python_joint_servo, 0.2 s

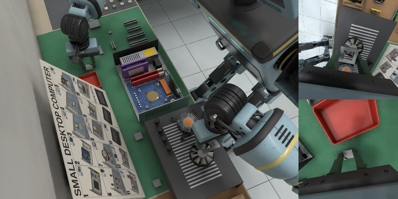R joints 130 48 -107 90 95 -78 -30, 567 -302 818, 0 0 -100, 95 -32 0, 34. L joints 126 57 -76 128 102 -102 -25, 398 237 946, 0 0 -100, 99 -14 0, 50. Torso joints 330. Base. Camera 668 400 1641, -24 -45 -86, -87 50 -2
right.servo_j([2.268, 0.830, -1.876, 1.576, 1.660, -1.367, -0.524])
right.gripper.move(0.034)
left.servo_j([2.200, 0.990, -1.327, 2.238, 1.789, -1.783, -0.439])
left.gripper.move(0.050)
torso.move(0.330)
base.move(0.000, 0.000, 0.000)

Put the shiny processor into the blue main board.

right.servo_j([2.261, 0.830, -1.876, 1.574, 1.655, -1.362, -0.524])
left.gripper.move(0.044)
